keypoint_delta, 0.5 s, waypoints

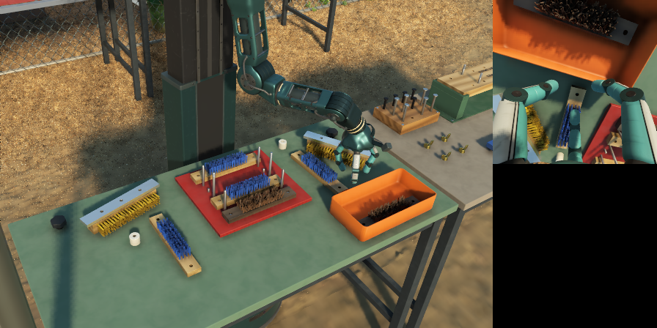R 360 949 1218, 7 100 -7, -94 4 -33, 61, tips 0 -39 153, 34 20 152, -33 19 152. Base. Camera 1044, 2 61 79, 100 -4 0

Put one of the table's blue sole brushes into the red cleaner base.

R418516580471504532497497500t500500500i500500500m500500500 B500500500
